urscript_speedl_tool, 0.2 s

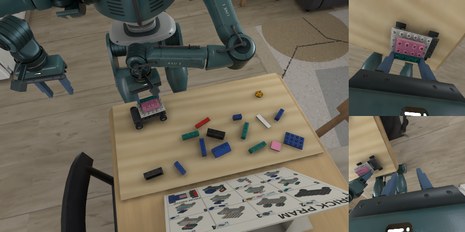R -368 510 393, 0 100 0, -99 0 -16, 50. L -130 665 472, 0 100 0, -94 0 -35, 62. Base. Camera 752, -4 86 50, 100 4 0

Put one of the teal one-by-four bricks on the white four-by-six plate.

speedl(in_tool([0.000, 0.000, 0.000, 0.00, 0.00, 0.00]), a=5) # right
rq_move(138) # right
speedl(in_tool([0.000, 0.001, 0.017, 0.00, 0.00, 0.00]), a=5) # left
rq_move(136) # left
set_base([0.000, 0.000, 0.00])
